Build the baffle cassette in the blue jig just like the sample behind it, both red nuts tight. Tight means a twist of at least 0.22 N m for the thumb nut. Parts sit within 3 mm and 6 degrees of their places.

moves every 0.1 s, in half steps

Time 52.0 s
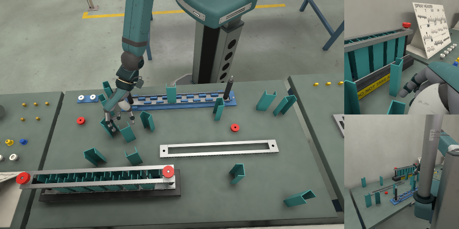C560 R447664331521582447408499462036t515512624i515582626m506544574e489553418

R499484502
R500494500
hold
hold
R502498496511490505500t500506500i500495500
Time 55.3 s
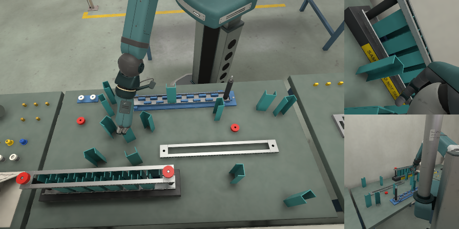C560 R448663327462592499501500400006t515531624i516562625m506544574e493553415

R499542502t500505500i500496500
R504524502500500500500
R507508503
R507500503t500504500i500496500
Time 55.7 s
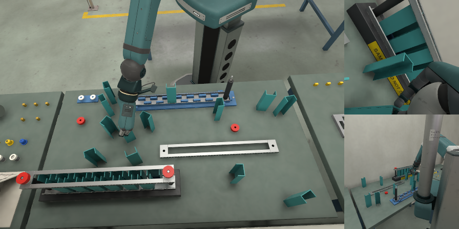C560 R449668327462592499501500400000t515536624i516558625m506544574e493556413

Rt500504500i500496500
Rt500504500
Rt500504500i501496500
Rt500501500i500499500
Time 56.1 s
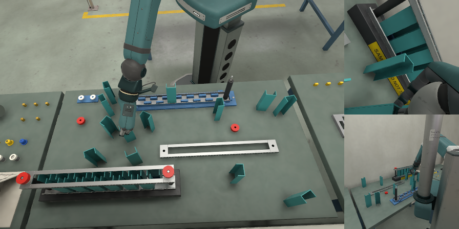C560 R449668327462592499501500400000t515539625i516556626m506544574e493556413

Rt501503499i501496499m500500499
Rm500500497
R500496500t501505499i501495499
R500476500m500500497
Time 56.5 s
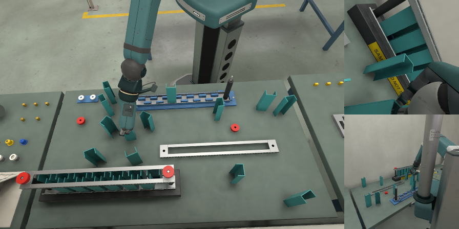C560 R449667327462593499501500400000t516540624i517554626m506544571e493556413

R500450500t500504499m500500497
R501420503
R499402502
R500394500
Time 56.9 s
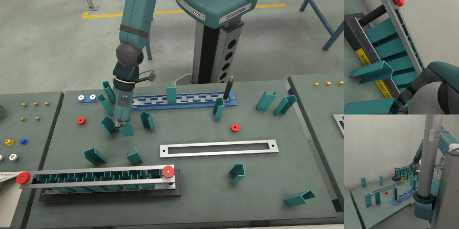C560 R449650327462592499501500400000t516540625i517554626m506544569e495547418

R500400500
R500418500
R499440502
R498468499
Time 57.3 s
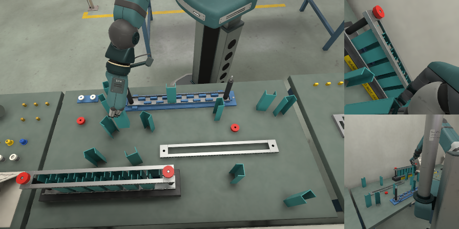C560 R450635327462592499501500400000t516540625i517554626m506544569e498539424

R498488499
hold
hold
R508498523t500507498i501493498m500500499
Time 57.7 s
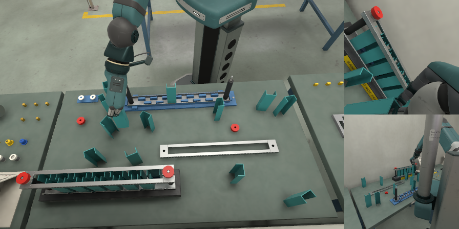C560 R449634327462592499501500400000t516540624i517554626m506544569e498539424

R517496546i501492497m500500497
R527494574500502500500t500508497
R532492589i501492497m500500497
R535492602501504498500m500501498
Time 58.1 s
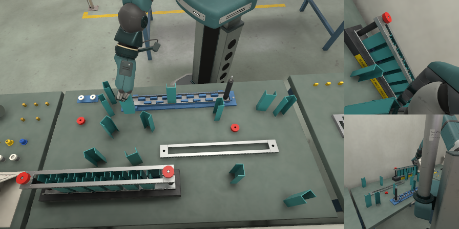C560 R455633343462592499500499400000t516541624i516553626m506544565e502530433

R536492604m500501498
R536492604503504499500
R533494596
R528498577503502499500
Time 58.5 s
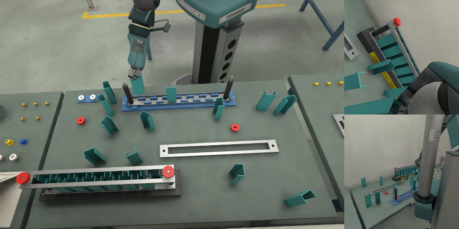C560 R463632363462593500498500400000t516540624i516553626m506545564e508521446

R519504558503502499500
R510516533
R503530514
R500552504
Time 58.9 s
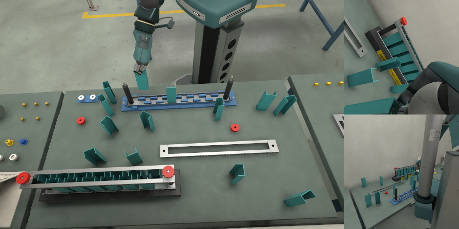C560 R465636369462593501497500400000t516541624i516553626m506545564e509519449

R499572502
R500584500
R500584500
R500572500
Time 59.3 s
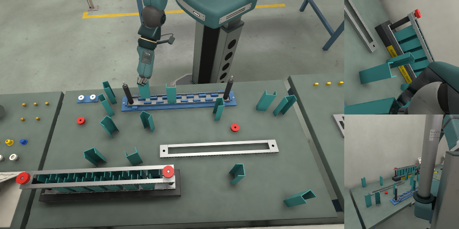C560 R465653369463593502497501400000t516540624i516553626m506545564e503526439

R500554500
R500530500
hold
hold
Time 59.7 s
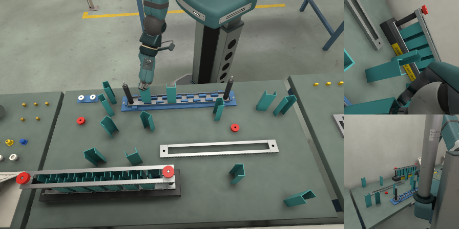C560 R465659369463593502497501400000t516540624i516553626m506545564e501530434

hold
hold
R503500499
R503502497
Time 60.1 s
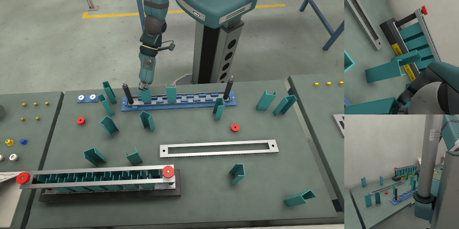C560 R465659369463593502497501400000t516540624i516553626m506545564e501530434

R502510496
R501516498
R497520501
R492518503500502500500
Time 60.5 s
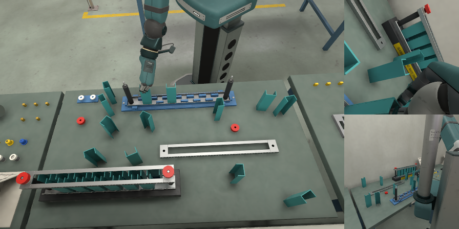C560 R465662369463593502497501400000t516540624i516553626m506545564e500532432

R493514506
R497512507
R500506506
hold
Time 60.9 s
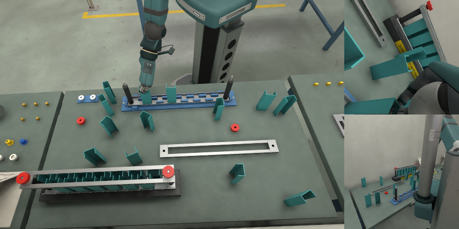C560 R464664370463593502497501400000t516540624i516553626m506545564e498533430

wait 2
Rt500504499i501496499
Rt501500500i500499500
Rt500498500i500502500
Rt500496500i499504500
Rt500494500i499507499m500500502
Rm500498504
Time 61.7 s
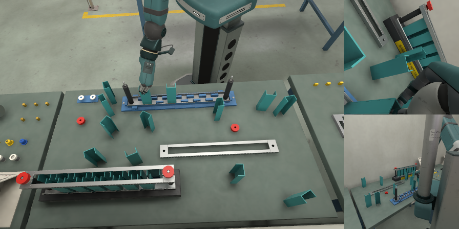C560 R464664370463593502497501400000t516538624i516556626m506545564e498533430

Ri500504500m500499503
Ri500501500m500498505
Rm500498504
Rm500498504
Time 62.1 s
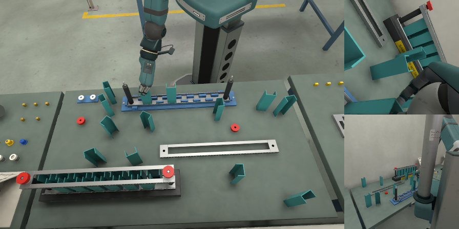C560 R464664370463593502497501400003t516533624i516561625m507542570e498533430

Rm500500502
Rm500501502
hold
R500484500t499498500i499502500m500501502
R500458500
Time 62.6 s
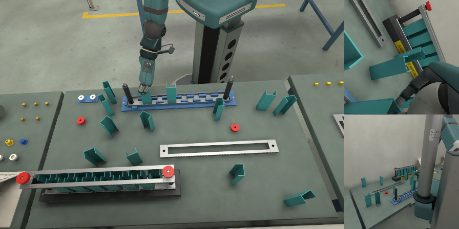C560 R464662370463593502497501400004t515532624i515561625m507543573e499533431

R488440503499506497500
R469438506499516491500t500499500
R450450509499526487500
R437464510498532484500
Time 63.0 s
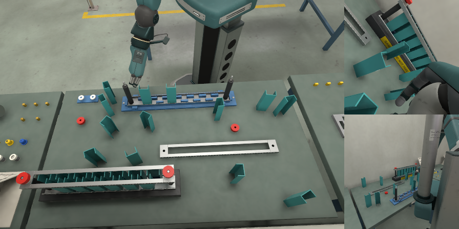C560 R457651371470595506484501401006t515531624i515563625m507543574e501527439

R429478513496536483500
R425488514494536484500
R424496516494536484500
R423498517494536484500
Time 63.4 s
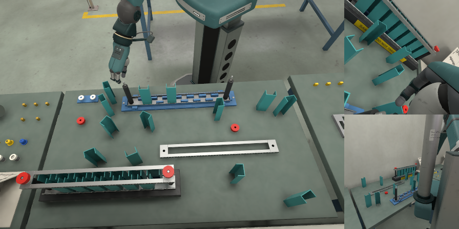C560 R445648374481598508462500407006t515531624i515563625m507543574e496527441

R423500517493536486500
R421504519490536487500
R421514519490536487500
R422526519490536487500
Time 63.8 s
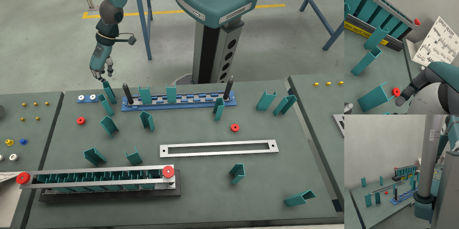C560 R430650377494600505439500421006t515531624i515563625m507543574e488531441

R437536517491530490500
R458544513493520495500
R477538508496510498500
R491520505
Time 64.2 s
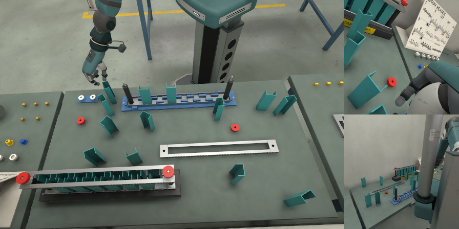C560 R420658379500600501427501431006t515531624i515563625m507543574e481537439

R497506503
R499500502
hold
R500510500
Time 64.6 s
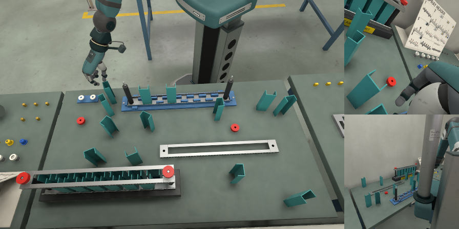C560 R420658379499600501427500431006t515531624i515563625m507543574e480538439

R500528500
R500540500
R500542500
R500532500t500505500i500496500
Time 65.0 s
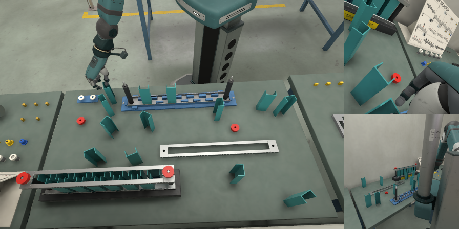C560 R420665379500600501428500431006t515531624i515563625m507543574e478542437

R499516502
Rt500505500i500496500
Rt500505500i501495500
Rt500505500
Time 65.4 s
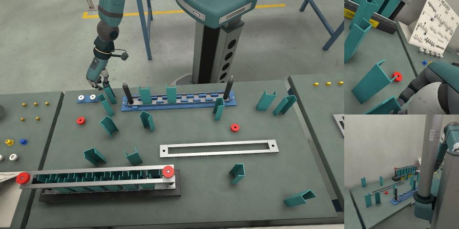C560 R420667379499600501427500431000t515538625i516557625m507543574e477543436

Rt500505500i501495500
Ri500495500
Rt500503499i500496499
Rt500503498m500500498
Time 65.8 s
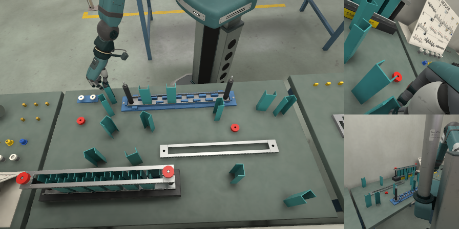C560 R420667379499600501427500431000t515539625i516554626m507543574e477543436

Rt500507498i501494498m500500497
R500486500m500500497
R500464500t501506499m500500497
R500434500
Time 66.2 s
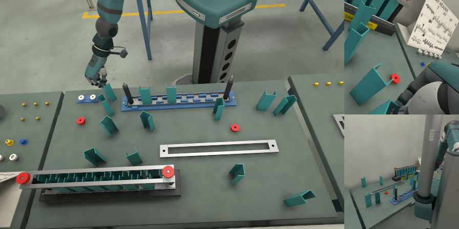C560 R420664379499600501427500431000t515541625i516554626m507543570e478541437

R499410502
R499398502
R502396501500500500500
R502408501
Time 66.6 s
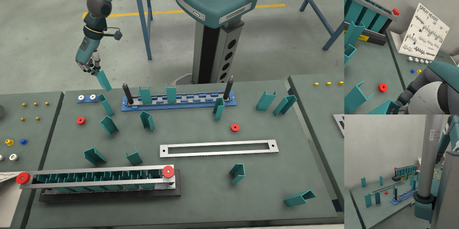C560 R420642379499600501427500431000t515541625i516554626m507543569e486531444

R500428500
R498456499
R498480499
hold
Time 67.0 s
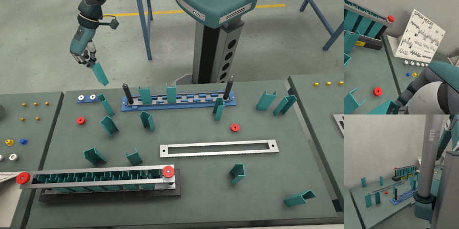C560 R420634379499600501427500431000t515541625i516554626m507543569e490527448

hold
R507480499t502507498i501493498m500501499
R516460498500498500500t502508497i501491497m500501498
R538452499500494500500t502509497m500500497
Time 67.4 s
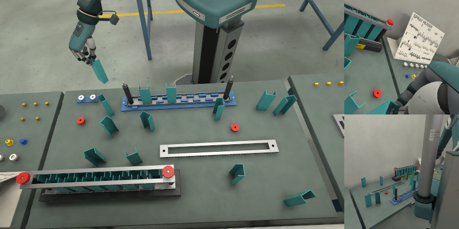C560 R422629379499600501428500430000t515541625i516554626m507544568e492525449

R560460497500490500500m500500497
R584474492500486500500m500500497
R604486490500484500500
R615494490501482498500
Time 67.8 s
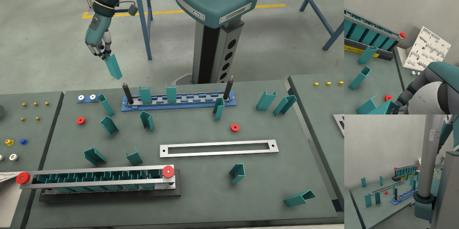C560 R440625378498600500436499424000t515541625i516554626m507544565e502519454

R618498489501480498500
R618500487501478498500
R621500486500476500500
R623500487500476500500m500501499
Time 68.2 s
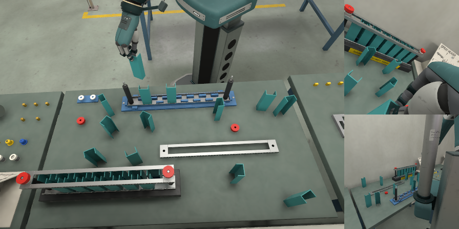C560 R464624376498600500449499414000t515541624i516554626m507544565e511515459

R623500487501474498500
R621500486501474498500
R621500486501474498500
R623502487501472498500
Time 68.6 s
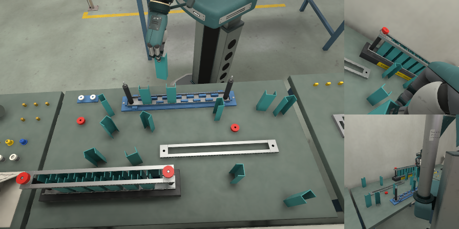C560 R487625374498600501465500406000t515541624i516554626m507545564e518513463

R625508488501472498500
R622518489499472497500
R617528486499472497500
R602542489501476498500
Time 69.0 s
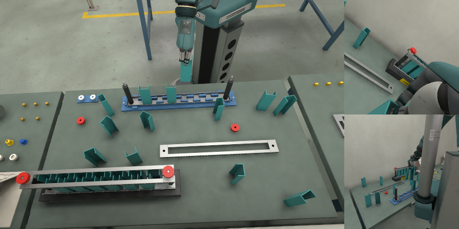C560 R510629372498600500484500401000t515541624i516554626m507545564e522513463

R585556490501480498500
R559572494498486499500
R538582497498492499500
R520588498
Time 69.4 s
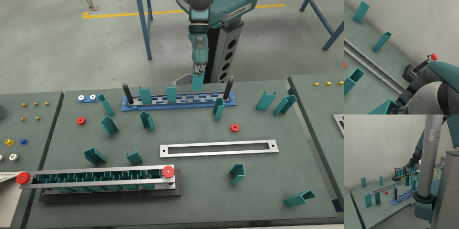C560 R519641371498600500493500400000t515541624i516554626m507545564e523517451

R510588498
R504576500500500500500
R502556501
R501530503
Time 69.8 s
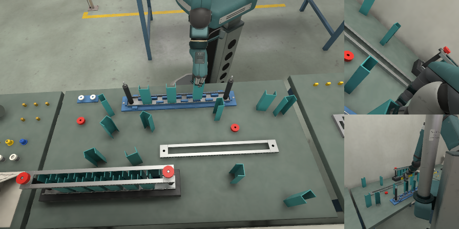C560 R521658371499600500493500400000t515541625i516554626m507545564e522524436

R500510500
R500500500
R500498500500500500500
hold
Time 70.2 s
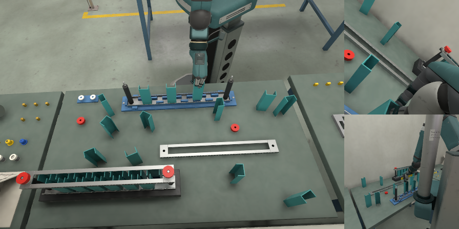C560 R521658371499600500493500400000t515541624i516554626m507545564e522525435

R500500500
hold
R500508500
R499516502
R499520502
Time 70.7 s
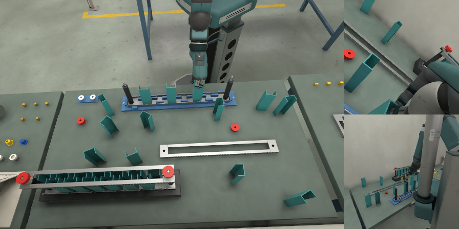C560 R521660371499600500493500400000t515541624i516554626m507545564e522526433

R497518501
R497514501
R498512504
hold
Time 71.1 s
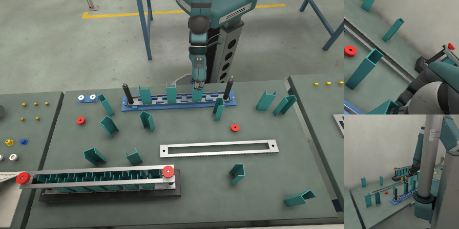C560 R520663372499600500493500400000t515541624i516554626m507545564e522528430

hold
hold
Rt501504499i500496499
Rt500501500i500499500
Rt500498500i500502500
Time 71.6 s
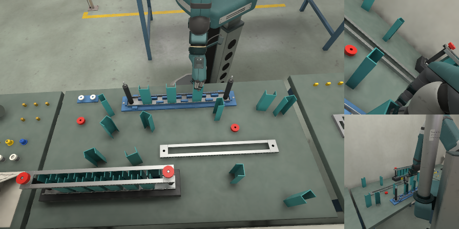C560 R520664372499600500493500400000t515540625i516554626m507545564e522528430

Rt500496500i499504500
Rt500493499i499508499m500500502
Rm500498504
Ri500504500m500499503
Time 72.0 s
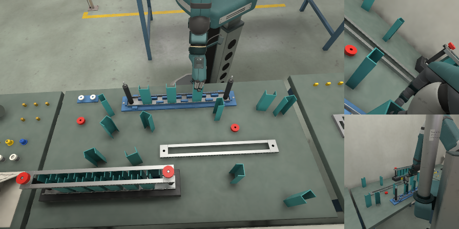C560 R520664372499600500493500400003t515534624i516560625m507544566e522528430

Ri500501500m500498505
Ri500499500m500498504
Rm500498504
Rm500500502
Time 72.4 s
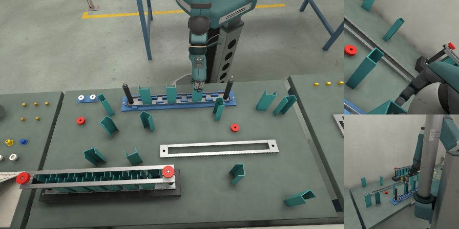C560 R520664372499600500493500400003t515533624i516561625m507541571e522528430

Rm500501502
hold
R500490500t501487501i500513500m499501502
R500470500t500477501i499523500
R503458493
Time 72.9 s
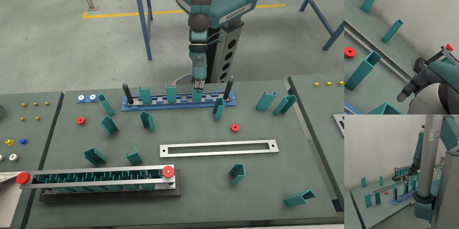C560 R520660372499600500493500400027t515518625i515577626m506543573e522526433

R508464477i500512500m500501501
R515476450499500497500
R524488423500498496500
R532494405500498494500
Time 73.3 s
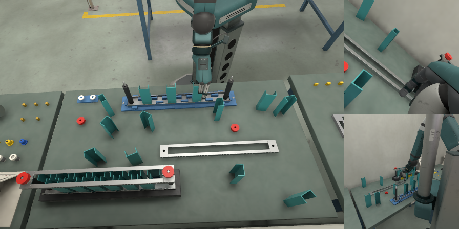C560 R524655360501600500494500400039t514510625i515583626m506544574e523526433

R535498396
R536500394499500493500
R536500394
R535498396499502493500
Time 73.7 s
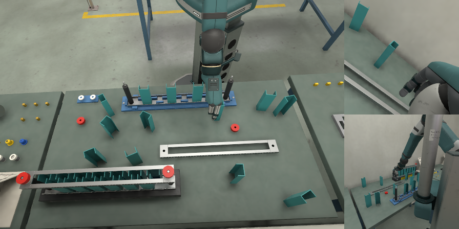C560 R531655338505600500494501400039t515510625i515583626m506544574e526533424

R536498394499502493500
R536500394498502495500
R536500394496502494500
R535500396496504494500
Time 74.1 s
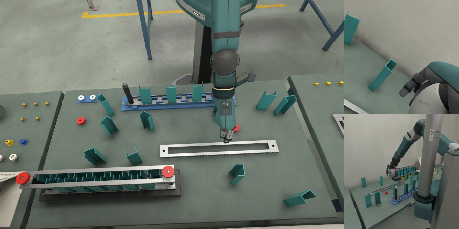C560 R538655319509600500493501400039t515510625i515583626m506544574e529544413

R534500395498504495500
R534500395498504495500
R533502397496504494500
R528508412498504495500
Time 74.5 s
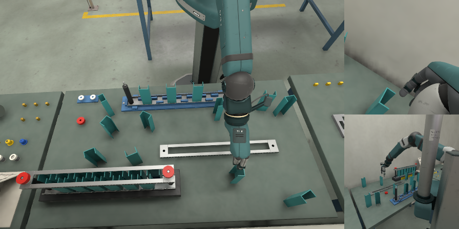C560 R546656295513599499490501400039t515510625i515583626m506544574e532561404

R519518439497502497500
R510518465
R504510486
hold
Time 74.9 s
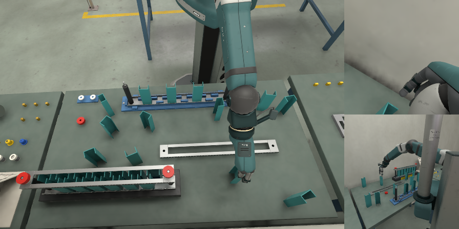C560 R548658288514599499490500401039t515510625i515583626m506544574e533573399

hold
R498518499499502497500
R498536499
R498544499501502498500
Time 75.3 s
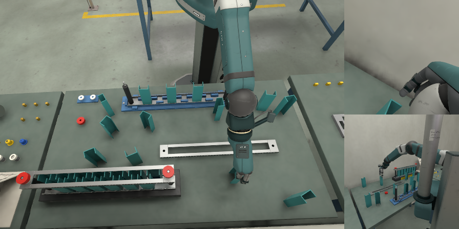C560 R548662288515599498489500401039t515510625i515583626m506544574e533575399

R500538500
R499524502
hold
hold
Rt501503500i500496500
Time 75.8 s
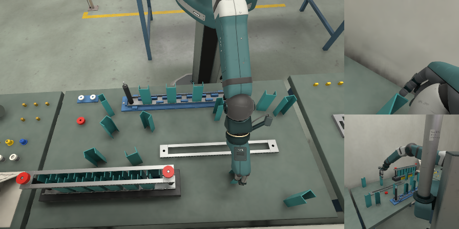C560 R548667288515599498488500401039t515510625i515583626m506544574e533578398

R500500500
Ri500496500
Rt500503500i500495500
Rt500503500i500495500
